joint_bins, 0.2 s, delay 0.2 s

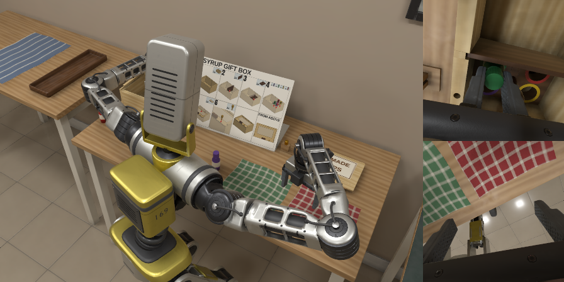R joints 138 71 -122 128 -70 92 -126, 320 -278 191, 0 0 -100, 0 -100 0, 110. L joints 48 86 -46 88 87 -92 107, 375 533 92, 0 0 -100, 96 28 0, 23. Torso joints 351. Base. Camera -434 -689 1150, 50 54 -67, 73 -68 0

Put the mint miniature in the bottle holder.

128 128 128 128 128 128 128 255 128 129 128 129 128 128 128 87 128 128 128 128
